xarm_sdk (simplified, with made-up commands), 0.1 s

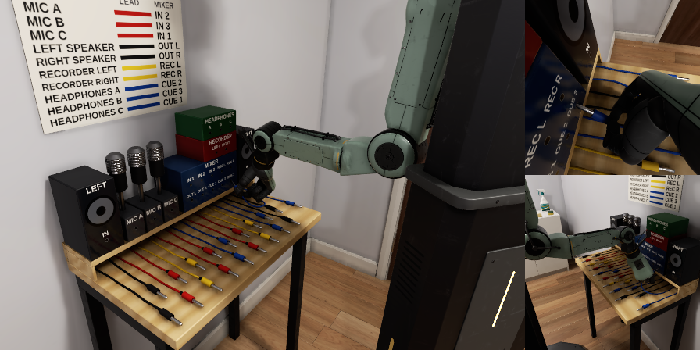R 486 267 47, 15 62 -77, 45 -74 -50, 0, tips 22 47 129, 25 66 130, 8 54 76, -14 52 69. Base. Camera -464 469 539, 88 -25 -39, -27 -96 2
arm.set_servo_cartesian([486.0, 266.7, 46.8, -147.2, -23.2, 17.4])
arm.set_gripper_position(0)
arm.move_thumb(22.1, 47.2, 128.6)
arm.move_index(25.4, 65.5, 130.5)
arm.move_middle(8.3, 54.0, 76.4)
arm.move_ring(-13.8, 51.5, 68.5)
base.move(0.0, 0.0, 0.0)

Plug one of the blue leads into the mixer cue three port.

arm.set_servo_cartesian([490.2, 270.6, 46.7, -147.2, -23.2, 17.4])
arm.move_thumb(23.8, 56.7, 123.5)
arm.move_index(26.8, 56.8, 125.5)
arm.move_middle(8.3, 54.1, 76.3)
arm.move_ring(-13.8, 51.6, 68.5)
base.move(0.2, 0.0, 0.0)
